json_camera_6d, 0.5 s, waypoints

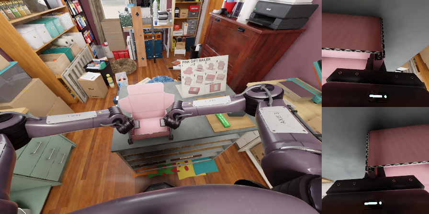R 43 105 736, -7 17 98, -99 9 -9, 10. L -186 123 719, -8 17 98, -99 10 -9, 9. Base. Head -9 49. Camera 647, 0 -66 -75
{"right": {"position": [0.043, 0.105, 0.736], "rotation": [0.107, 0.982, -0.158, -0.992, 0.094, -0.086], "gripper": 0.010}, "left": {"position": [-0.186, 0.123, 0.719], "rotation": [0.110, 0.981, -0.158, -0.991, 0.096, -0.093], "gripper": 0.009}, "base": [0.000, 0.000, 0.000], "head": [-0.149, 0.851]}

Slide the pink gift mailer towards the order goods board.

{"right": {"position": [0.040, 0.089, 0.728], "rotation": [0.104, 0.982, -0.155, -0.993, 0.093, -0.075], "gripper": 0.007}, "left": {"position": [-0.186, 0.105, 0.710], "rotation": [0.089, 0.982, -0.167, -0.993, 0.075, -0.085], "gripper": 0.007}, "base": [0.000, 0.000, 0.000], "head": [-0.148, 0.851]}
